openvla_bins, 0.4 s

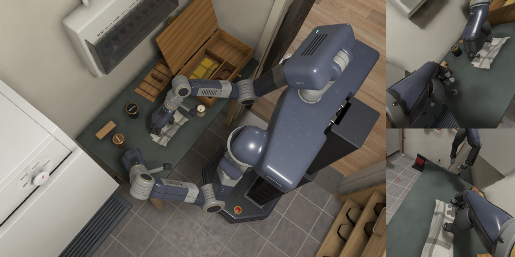R -122 4 1302, 0 43 90, -76 59 -28, 42, tips 15 18 124, 21 75 125, 4 76 125, -13 76 122, -27 78 109. L -212 128 1193, -7 23 97, 42 89 -18, 20, tips 15 -29 124, 21 -64 126, 4 -64 125, -12 -65 121, -27 -67 109. Base. Camera 2120, 3 -36 -93

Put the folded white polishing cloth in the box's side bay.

120 136 137 133 119 99 111 128 128 128 128 128 128 128 128 128 128 128 128 128 128 128 123 131 126 126 126 133 55 128 128 128 128 128 128 128 128 128 128 128 128 128 128 128 128 128 128
